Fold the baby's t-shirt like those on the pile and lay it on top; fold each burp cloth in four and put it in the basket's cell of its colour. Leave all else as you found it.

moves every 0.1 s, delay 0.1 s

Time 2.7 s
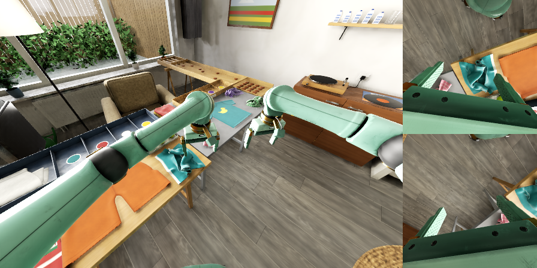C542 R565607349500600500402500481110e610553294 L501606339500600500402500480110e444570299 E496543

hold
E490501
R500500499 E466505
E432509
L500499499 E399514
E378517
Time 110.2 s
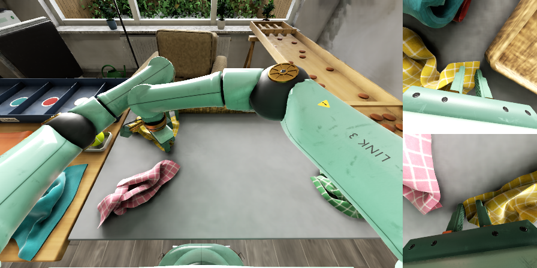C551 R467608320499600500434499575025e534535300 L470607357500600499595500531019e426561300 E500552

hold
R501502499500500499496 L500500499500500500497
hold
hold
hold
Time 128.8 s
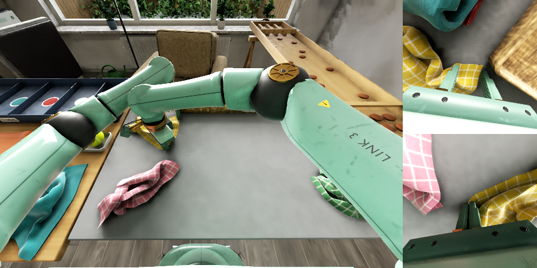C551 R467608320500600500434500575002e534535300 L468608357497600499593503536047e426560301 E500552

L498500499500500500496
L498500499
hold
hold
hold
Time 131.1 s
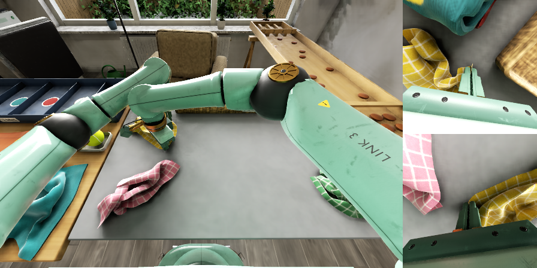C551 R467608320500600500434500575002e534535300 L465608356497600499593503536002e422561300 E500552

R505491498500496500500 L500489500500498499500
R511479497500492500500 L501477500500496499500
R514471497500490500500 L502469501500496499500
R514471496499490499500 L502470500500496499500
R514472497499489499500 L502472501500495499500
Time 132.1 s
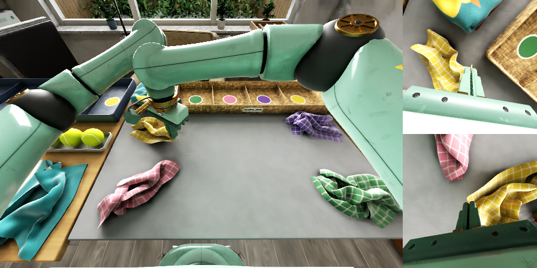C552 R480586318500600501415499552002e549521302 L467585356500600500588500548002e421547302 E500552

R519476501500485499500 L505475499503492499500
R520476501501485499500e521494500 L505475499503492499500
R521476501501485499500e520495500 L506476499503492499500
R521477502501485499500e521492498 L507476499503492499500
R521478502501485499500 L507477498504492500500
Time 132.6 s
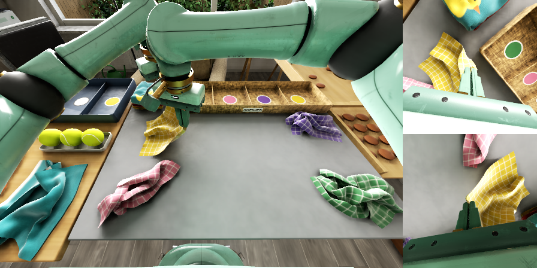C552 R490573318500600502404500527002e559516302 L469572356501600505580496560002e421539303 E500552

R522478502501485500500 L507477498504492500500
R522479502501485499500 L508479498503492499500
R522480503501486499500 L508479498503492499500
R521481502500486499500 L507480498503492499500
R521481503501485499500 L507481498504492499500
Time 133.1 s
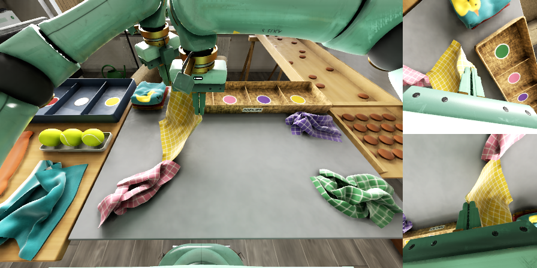C552 R502563320500600504400500501002e570512300 L473561355501599512570491571002e422531303 E500552

R520482504503485499500 L508482499504492498500
R520482505504485498500 L508482499504492498500
R520482507505485498500 L508483499504492497500
R521483508505484498500 L509483499505493497500
R520483509505485498500 L509483499505493497500
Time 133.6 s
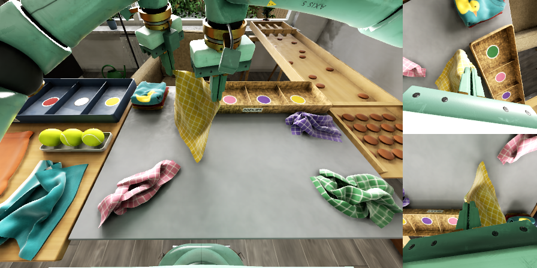C551 R513553323500599511403503474002e580510298 L477552355502598519559483579002e423524303 E500552

R520483509505485497500e513502497 L509482498505492497500
R520483509505485497500 L508483498505492497500
R520485511505484498500 L508484499505492497500
R519485511505485498500 L509485499505493497500
R518486511505485498500 L509486498505493496500
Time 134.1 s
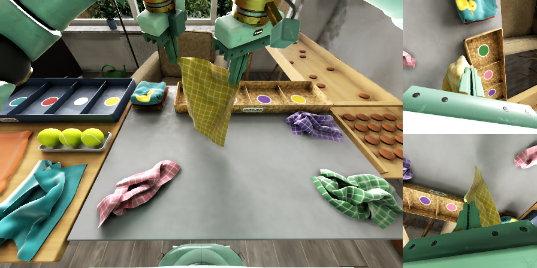C552 R523544329499598519415510448002e588511295 L482543354504596528546473585002e424519301 E500552

R517488511505485498500 L508488498504492496500
R518490512505485498500 L508489499504492497500
R518492511506485498500 L509491499505492497500
R517493511506485498500 L509492498505493497500
R516494510506485496500 L508493497504493496500
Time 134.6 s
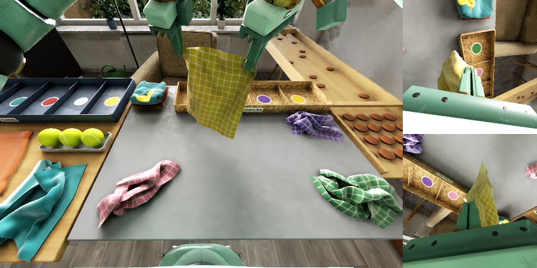C552 R532539335496596528432518429002e595515294 L486538354505593537532463587002e426515301 E500552

R515495510506486495500 L508494497503493496500
R516495511507487494500e506513500 L509495498503493495500
R516495511507487495500 L509496498503493495500e503501501
R515495511507486495500 L508496497503493495500
R515497511506486494500 L508497497503493496500
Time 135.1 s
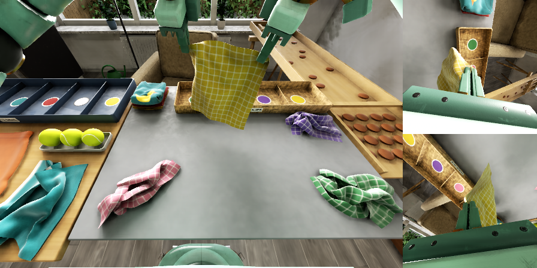C551 R541537341496593538454532417002e599521294 L491536353508590543518456588002e427514301 E500552

R515496512507487494500 L508495497503493496500
R514496511507487495500 L509496497503493495500
R513497511507487495500 L508497498503493495500
R513498512507487494500 L508498498503493495500
R513498512507487494500 L508498497503493495500
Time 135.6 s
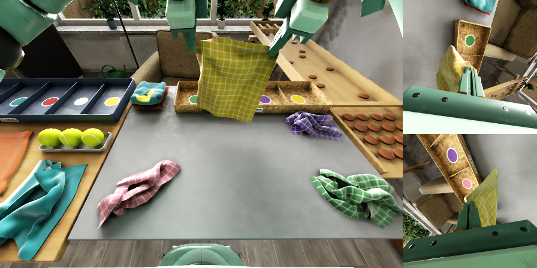C552 R548535347494588547479545413002e602529293 L495535351509587549502451587002e428512300 E500552

R511498510506487495500 L508497497503494496500
R507498506504492497500 L505498498
L502499499500499499500
hold
hold
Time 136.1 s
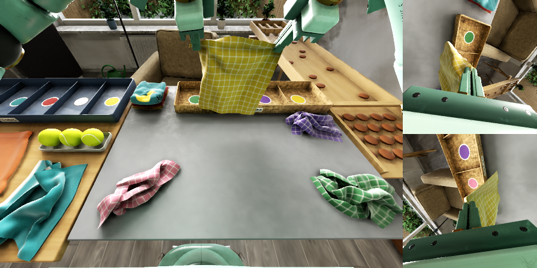C552 R552534351492585552494552415002e603535293 L498534351510585552494449586002e429511300 E500552

hold
hold
R499499499
R498499499
hold
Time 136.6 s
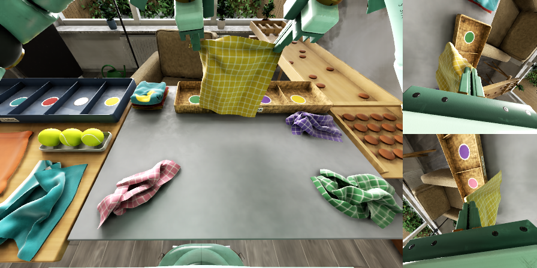C552 R552534351492585552494552415002e603535293 L498534351510585552494449586002e429512300 E500552

hold
R500499499
hold
hold
hold
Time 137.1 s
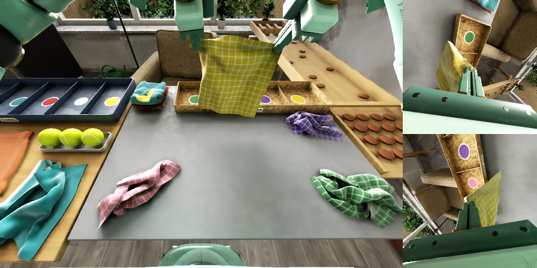C552 R551534351492585552494552415002e603535293 L498534351510585552494449586002e429512300 E500552

hold
hold
hold
hold
hold
hold
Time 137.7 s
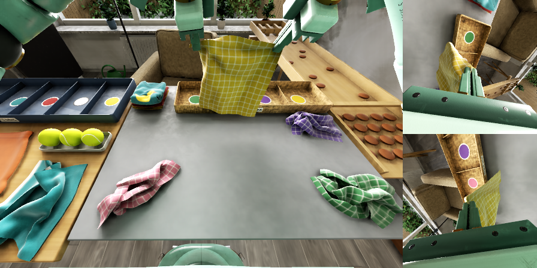C552 R551534351492585552494552415002e603535293 L498534351510585552494449586002e429512300 E500552

hold
hold
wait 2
L499499499
R498499499 L498499499 B500499500
R497499499 L497499499 B500497500
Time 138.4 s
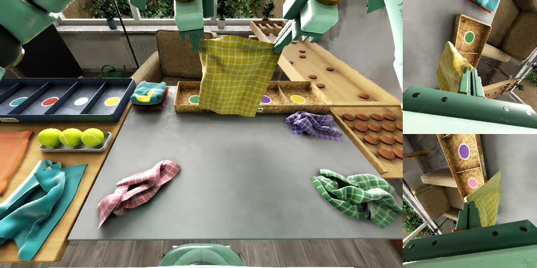C552 R551534351492585552494552415002e603535293 L498534351510585552494449586002e429512300 E500552

R496499499 L496500499 B500496500
R495500499 L495500499 B500494500
R492500499 L492499499 B500493500
R491499499 L491499500 B500491500
R490499499 L490499500 B500490500
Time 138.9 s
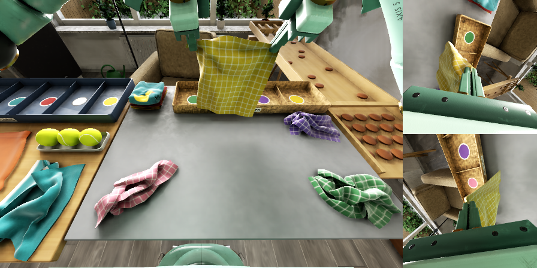C552 R549534351492585552494552415002e601534294 L495534351510585552494449586002e427512300 E500552

R489499500 L489499499 B500488500
R488499500 L488499499 B500487500
R487499499 L486499499 B500486501
R486499499 L486500499 B500486500
R485499499 L484499500 B500485500
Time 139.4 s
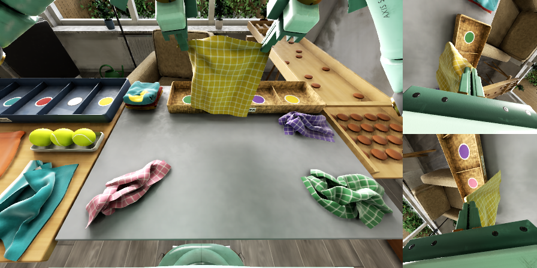C552 R543534351492585552494552415002e597533296 L489534351510585552494449586002e421513299 E500552

R484500499 L485499500 B500484500
R484500499 L484499499 B500483500
R483499499 L484500499 B499483500
R483499499 L483500499 B499482501
R483499499 L482499499 B500482501
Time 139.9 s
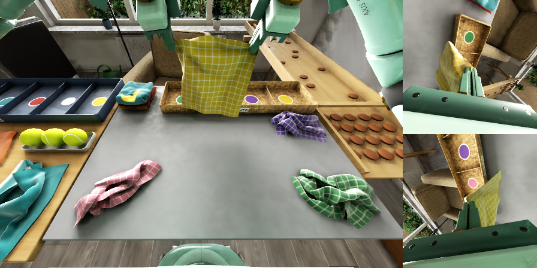C552 R535534351492585552494552415002e592531298 L481534351510585552494449586002e414514297 E500552

R484499500 L484499500 B500483500
R483499500 L484500500 B500483500
R483499499e487500504 L483499499 B500483500
R484499498e486501504 L484499499 B500484500
R486500499 L485500500 B500484500
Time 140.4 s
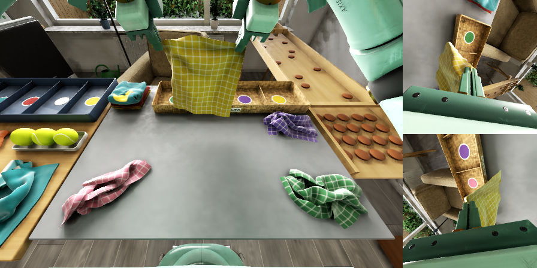C551 R526534351492585552494552415002e585529301 L472534351510585552494449586002e408516295 E500552

R485499499 L486500500 B500485500
R487499500 L487499499 B500486500
R487499499 L487499499 B500487500
R489499499 L488499499 B500488501
R490499499 L490499500 B500490500
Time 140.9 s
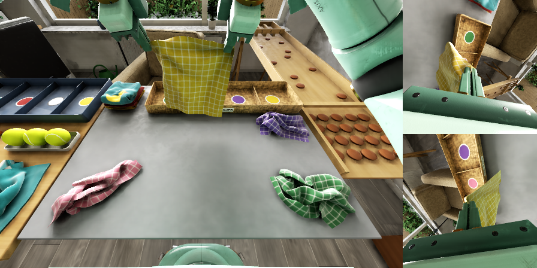C551 R519535351492585552494552415002e579528302 L465534351510585552494449586002e402517293 E500552

R491500499 L491499500 B500491500
R492500499 L493500499 B500492500
R494499500 L495500499 B500493500
R496499500 L495499499 B500495500
R497499499
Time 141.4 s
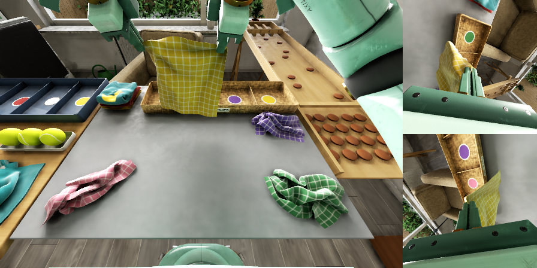C551 R514535352492585552494552415002e576528303 L461535351510585552494449586002e399518291 E500552

L498499499 B500499500
hold
hold
hold
hold
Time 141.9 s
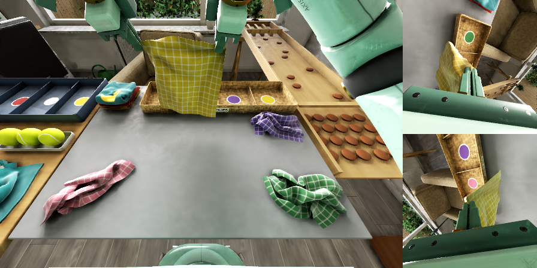C552 R513535351492585552494552415002e575527303 L460534351510585552494449586002e399518291 E500552

hold
hold
R505508499499500500500 L503512498499500500500
R509516498 L506525498
R510520498498500500500 L508531497498500500500
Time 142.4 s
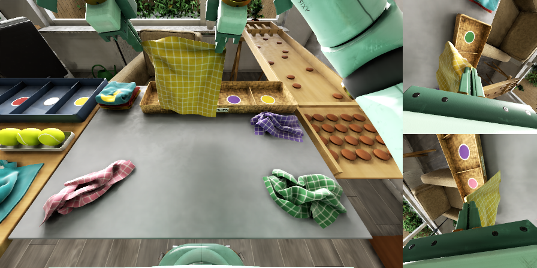C551 R514536351492585552494551414002e576528303 L460536351510585551494449586002e399519291 E500552

R509519497497499500500 L508529496498500500500
R507519495 L506526494498500500500
R507518494498500500500 L505524493498500500500
R506518491497500500500 L505521489497501500500
R506518486496499500500 L505519486497501500500
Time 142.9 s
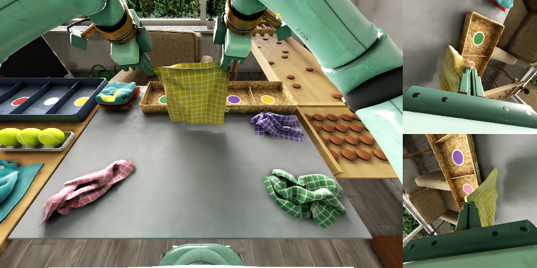C552 R518546350492587549495548413002e582535302 L464551349510587548494452588002e398526292 E500552

R505518481496499500500e511509497 L504517482496500500500
R504516478496500500500e510507497 L503516480496500500500
R502516477496500499500 L501515479495500500500
R501515477495499499500 L500514479495500500500
R500515476494499500500 L500513478494501500500
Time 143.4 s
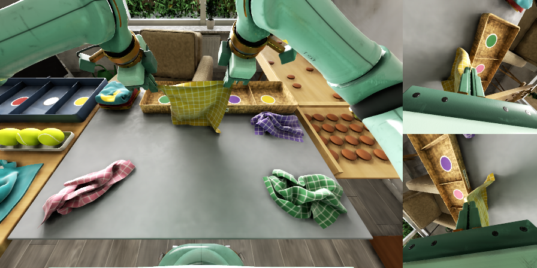C552 R521555340491590543495543410002e587539300 L466560340510590543495458591002e396529291 E500552

R500514476494499500500 L500513477494501500500
R500514476494499500500 L500512477494501500500
R500513476494500500500 L500512476494500500500
R500513474494500500500e504503498 L500512476494500500500
R500513474494499500500 L500512477494500501500
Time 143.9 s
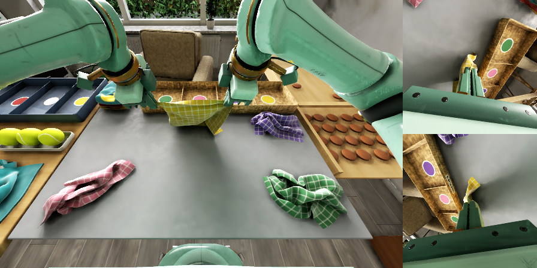C551 R521563328491594534496534406002e591539299 L466567329510594533496467594002e393530289 E500552

R500513475494499500500 L500511477494501500500
R500514476493499500500 L500512477494501500500
R500513476493499500500 L500512478494501500500
R500513476493499500500 L500512479493501500500
R500513477493500500500 L500512479493501500500
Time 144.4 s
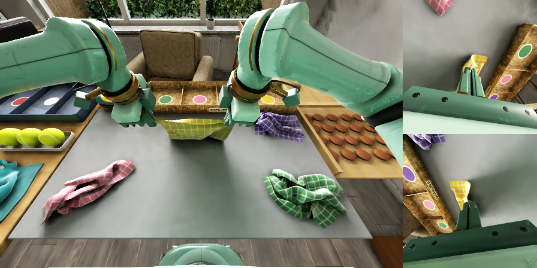C551 R520571316490597523497523403002e594541298 L466574317510597524497477597002e391531288 E500552

R500514478493500500500e501508499 L500512479493500500500
R500513478493499500500e501509499 L500512479493500500500
R500513478493499500500e501509499 L500512480492501500500
R500513478493499500500e501508498 L500512480492501500500
R500513479493499500500e501508498 L499512480493501500500
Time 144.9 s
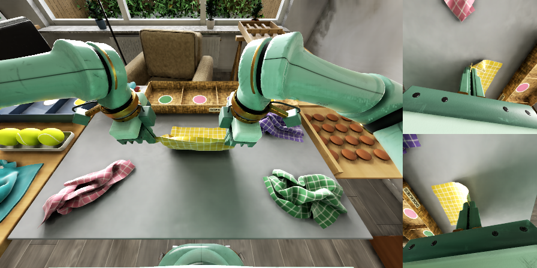C551 R520578304490599512498511401002e595545297 L465580307511599511498489599002e390533287 E500552

R500513478492499500500e501509498 L500511479493501500500
R500512478492499500500e500510498 L500511479493500500500
R500511479493499500500 L500510480493500500500
R500511479493499500500 L500510481493501500500
R500511479493500500500 L500510481493501500500
